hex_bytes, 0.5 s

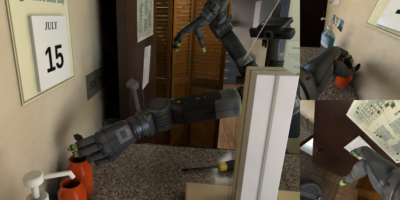R 171 134 1120, 0 100 0, -99 0 14, 96, tips 15 -12 123, 21 106 124, 4 106 125, -13 107 122, -28 104 102. L -175 308 563, -87 46 14, 23 14 96, 12, tips 15 -31 124, 24 -62 125, 6 -53 125, -10 -40 64, -21 -39 58. Camera 1522, 0 31 95, 100 0 0

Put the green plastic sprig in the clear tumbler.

7FC7FF7FF8008008000008008008008008008008008008008008008008008008009B0787718800800800EDE7FE7F18028028168048008008008017F27DD80A7F37E5
